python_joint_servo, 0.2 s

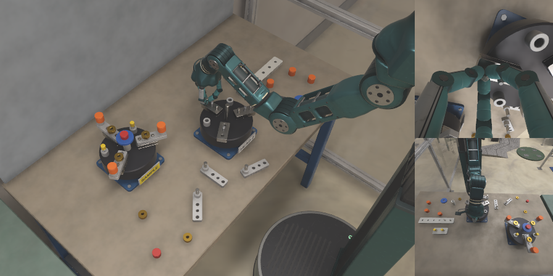R joints 5 33 90 -11 -86 -164, 589 -61 122, -3 2 -100, -92 39 4, 3, tips 0 -8 152, 10 6 151, -9 5 152. Torso joints 698. Camera 120 824 1221, 28 -53 -80, -88 -47 1
arm.servo_j([0.087, 0.569, 1.571, -0.185, -1.502, -2.868])
arm.gripper.move(0.003)
arm.move_thumb(0.000, -0.008, 0.152)
arm.move_index(0.010, 0.006, 0.151)
arm.move_middle(-0.009, 0.005, 0.152)
torso.move(0.698)

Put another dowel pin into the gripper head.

arm.servo_j([0.086, 0.569, 1.571, -0.185, -1.501, -2.868])
arm.gripper.move(0.000)
arm.move_thumb(0.000, -0.010, 0.152)
arm.move_index(0.011, 0.006, 0.152)
arm.move_middle(-0.010, 0.005, 0.152)
